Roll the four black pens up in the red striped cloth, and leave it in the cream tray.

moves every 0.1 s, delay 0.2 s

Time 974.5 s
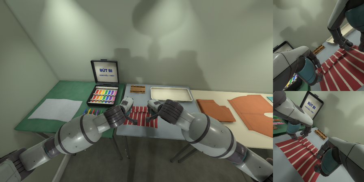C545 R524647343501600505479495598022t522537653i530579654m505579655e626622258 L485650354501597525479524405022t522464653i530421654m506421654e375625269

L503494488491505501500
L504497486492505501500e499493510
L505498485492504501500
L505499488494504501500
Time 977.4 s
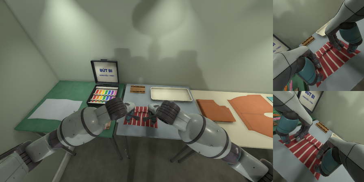C545 R524654336500600492489508599022t522537653i530579654m505579655e624625257 L487653340499600491476492403022t522464653i530421654m506421654e378625274

R500506500 L500505499
L500504500
R500502500
R500500500 L500499500
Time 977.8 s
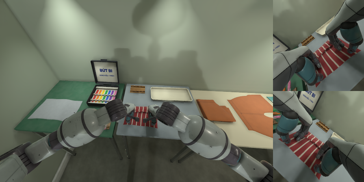C545 R524656336500600492489508599021t522537653i530579654m505579654e623625256 L487656339499600491476492403022t522464653i530421654m506421654e378625273

hold
hold
hold
hold
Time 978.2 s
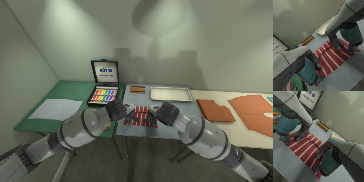C545 R524656336500600492489508599021t522537653i530579654m505579655e623625256 L487655339499600492476492403022t522464653i530421654m506421654e378625273

Ri501501501
hold
R500501500
Ri500501500 L500501500
L500502500
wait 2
R500501499 L500501499
